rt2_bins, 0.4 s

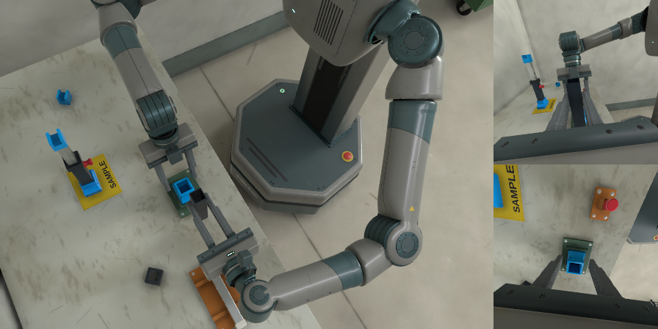R 604 51 820, 5 25 -97, -98 18 0, 66. L 626 167 933, -18 -97 -17, -98 18 0, 30. Base. Camera 792 447 1914, -29 -27 -92, -76 65 6

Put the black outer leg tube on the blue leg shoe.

0 116 96 146 159 128 147 143 117 73 134 128 126 128 216 128 128 128
